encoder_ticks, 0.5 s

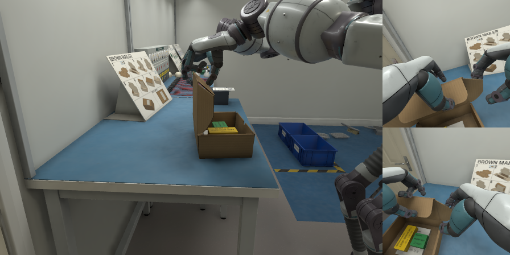R joints 91 39 -68 106 54 -55 74, 772 32 189, -5 57 -82, 100 7 -1, 48, tips 21 25 153, 30 94 155, 6 92 154. L joints 88 51 -64 117 33 -68 77, 784 144 212, 27 -25 -93, -96 -15 -24, 39, tips 21 -16 153, 21 -97 155, 8 -54 93. Torso joints 449. Base. Camera 740 998 332, 7 -94 -32, -100 -7 0
3079,2490,1276,3252,2662,1422,2891,48,21,25,153,30,94,155,6,92,154,3053,2631,1318,3374,2424,1276,2929,39,21,-16,153,21,-97,155,8,-54,93,449,0,0,2048

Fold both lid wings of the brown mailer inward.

3050,2541,1277,3356,2610,1411,2950,65,21,14,153,29,103,154,6,102,154,3053,2631,1317,3373,2421,1278,2929,34,21,-22,153,21,-97,155,8,-55,93,449,0,0,2048
